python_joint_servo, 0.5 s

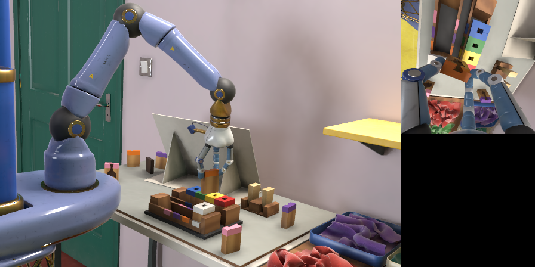R joints 13 24 -33 111 31 52 -51, 416 -238 183, 14 13 -98, 97 -22 11, 36, tips 0 -56 148, 8 7 148, -8 7 148. Torso joints 574. Base. Camera -635 -1109 574, 73 65 -20, 68 -74 6
arm.servo_j([0.227, 0.421, -0.577, 1.933, 0.533, 0.914, -0.894])
arm.gripper.move(0.036)
arm.move_thumb(0.000, -0.056, 0.148)
arm.move_index(0.008, 0.007, 0.148)
arm.move_middle(-0.008, 0.007, 0.148)
torso.move(0.574)
base.move(0.000, 0.000, 0.000)

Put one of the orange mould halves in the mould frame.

arm.servo_j([0.308, 0.396, -0.510, 2.118, 0.549, 0.808, -1.202])
arm.gripper.move(0.021)
arm.move_thumb(0.000, -0.042, 0.148)
arm.move_index(0.005, -0.002, 0.145)
arm.move_middle(-0.005, -0.002, 0.145)
